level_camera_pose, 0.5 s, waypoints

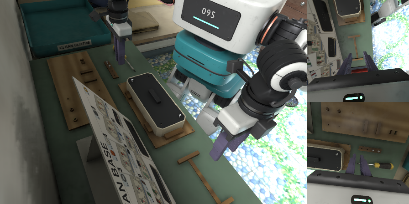R -90 498 668, 1 100 -1, -47 1 88, 16. L 212 429 243, 0 100 0, 88 0 47, 45. Base. Camera 583, 7 74 67, 100 -9 0
R478624417501600499453501588016 L553607311500600500588500547045 B500500500

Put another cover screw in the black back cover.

R465629431500600500453500588016
